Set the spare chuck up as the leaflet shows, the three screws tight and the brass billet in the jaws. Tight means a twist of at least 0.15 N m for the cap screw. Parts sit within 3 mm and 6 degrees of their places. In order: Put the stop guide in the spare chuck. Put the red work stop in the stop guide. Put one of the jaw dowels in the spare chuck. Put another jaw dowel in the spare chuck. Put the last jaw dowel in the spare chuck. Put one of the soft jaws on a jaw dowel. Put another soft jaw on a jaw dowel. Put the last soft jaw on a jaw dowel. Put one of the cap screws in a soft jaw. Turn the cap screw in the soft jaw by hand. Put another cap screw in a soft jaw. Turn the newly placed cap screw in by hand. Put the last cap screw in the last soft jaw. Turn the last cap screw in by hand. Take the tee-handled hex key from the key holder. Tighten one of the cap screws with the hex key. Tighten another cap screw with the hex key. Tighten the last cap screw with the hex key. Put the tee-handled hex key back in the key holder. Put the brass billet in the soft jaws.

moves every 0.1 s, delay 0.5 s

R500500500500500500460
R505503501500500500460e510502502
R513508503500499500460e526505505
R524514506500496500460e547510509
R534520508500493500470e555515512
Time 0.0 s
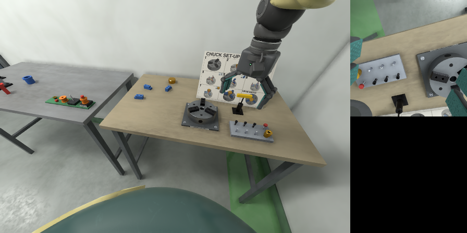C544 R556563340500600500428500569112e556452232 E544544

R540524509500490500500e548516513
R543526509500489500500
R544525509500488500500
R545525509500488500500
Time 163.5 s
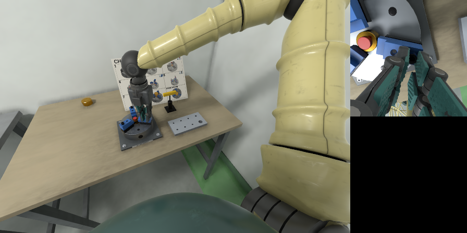C544 R467600357500600500592500461011e577495353 E479544

R499501508501559500500e473470471
R500501508501559499500e470471469
R502501507501559499500e469472466
R503501506501559500500e468473464
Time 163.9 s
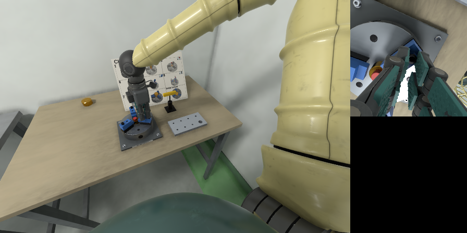C544 R465600359500600499529499404011e568483344 E479544

R505501505501559500500e466474462
R506501504501560499500e463477461
R506501502501560498500e461480460
R507501501501559499500
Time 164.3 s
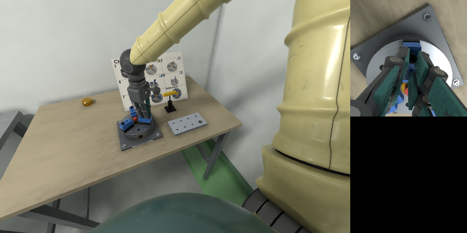C544 R465600362500600499444499417011e557471331 E479544

R507501499501559499500
R506501498501559498500
R505500497501554498500e457492462
R504501496501546499500
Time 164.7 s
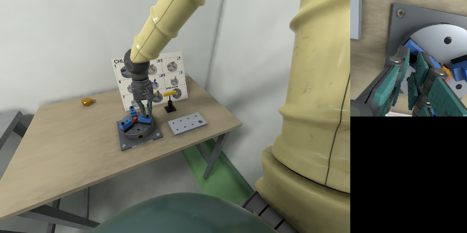C544 R468600364499600499400499493011e543462316 E479544

R502501497500532499500
R501501499500514499500
hold
hold
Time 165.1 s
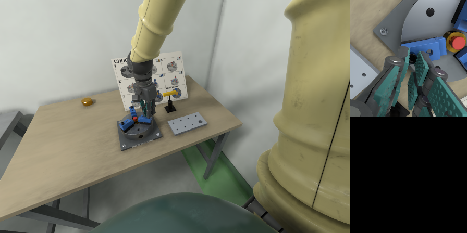C544 R471600363500600500430500572011e526457299 E479544

R500501501500500500514
R500501501500500500510
hold
hold
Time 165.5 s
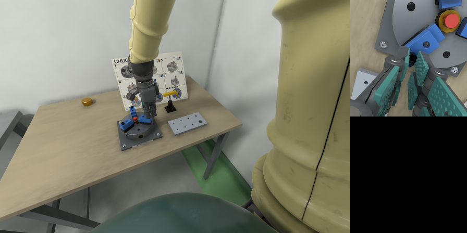C544 R472600362500600500454500589011e519456293 E479544

R499499500500486500500
R497499503500462500500
R495501505500446500500e538505536
R494501505500441500500e541509540
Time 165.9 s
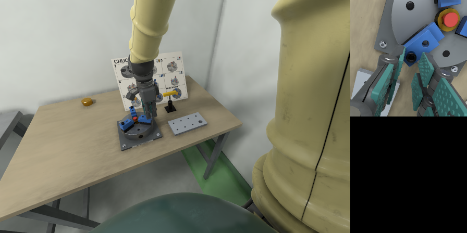C544 R471601362500600500454500589021e519456293 E479544

R493500502500441500500e540512539
R492500500500440500500e539515539
R493500499500440500500e537518539
R493500498500441500500e535520538
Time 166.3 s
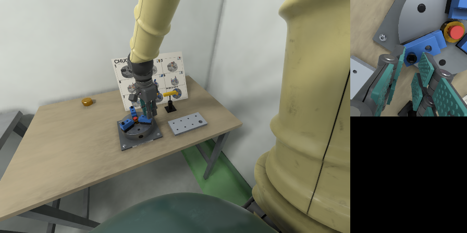C544 R470600364500600500418500557021e529457302 E479544

R493500496500441500500e533522537
R494500495500442500500e531524535
R496500494500441500500e530526534
R498500493499441500500e529528532
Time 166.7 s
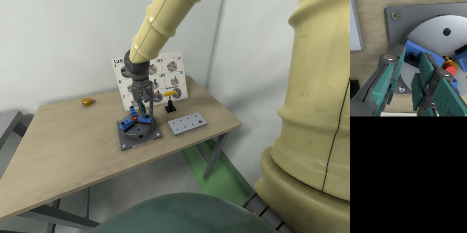C544 R467600364500600500404500471021e546464319 E479544

R499500492499441500500e527529530
R500500492500441500500e526530529
R502500492500442500500
R504501493499442500500
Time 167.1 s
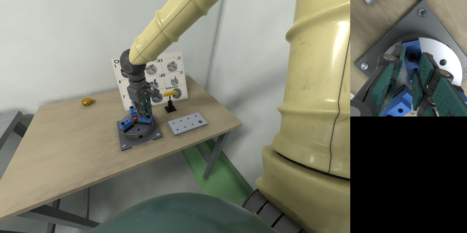C544 R465600362500600501463501407021e559474334 E479544

R505501495499443500500e521529522
R505500496500444500500e521529520
R506500497500444500500e519528518
R507500498500445500500e518527516
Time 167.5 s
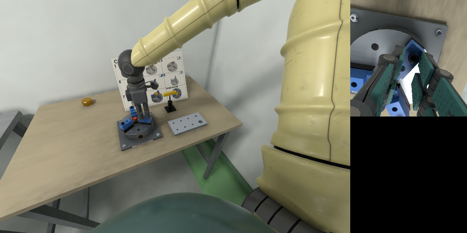C544 R465600359500600500549500413021e570486346 E479544

R507500500499446500500e516526514
R506501502499448500500e514525512
R505500503500449500500e512523511
R504500503500453500500e510520510
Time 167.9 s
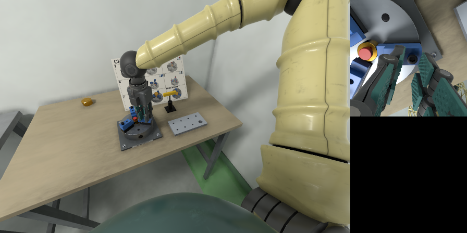C544 R467600357500600500598500480021e579499355 E479544

R503500503500459500479e507517508
R502501502500474500500
R500500501500490500500
hold
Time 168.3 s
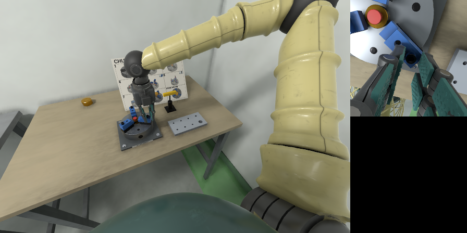C544 R470600358500600500583500556021e586509361 E479544

R500500500500502500500
R499500498500519500500
R497500497500539499500e492484493
R495501496500550499500
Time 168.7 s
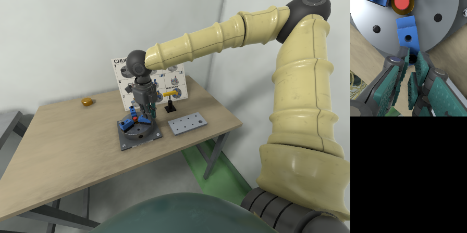C544 R471600359500600500553500585011e588514363 E479544

R494501497500552500500e487478490
R494501498500553500500e486477489
R493501499500553500500e485476487
R493501501500554500500e483475486
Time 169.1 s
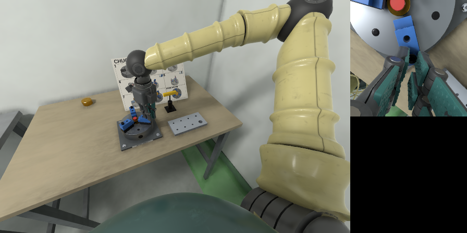C544 R470600358500600500574500567011e586511362 E479544

R493501502500555500500e482474484
R493501503501556500500e480473482
R493501505501557499500e478472480
R494501506500558500500e477471478
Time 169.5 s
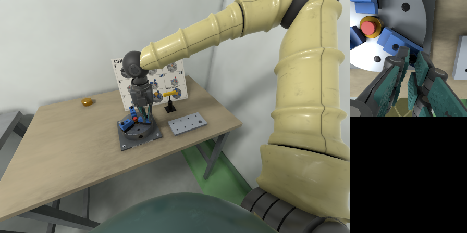C544 R468600357500600500600500494011e581501357 E479544

R496501507501559500500e478470475
R497501507501560500500e475470473
R499501507501559500500e474470470
R500501507501559500500e472471468
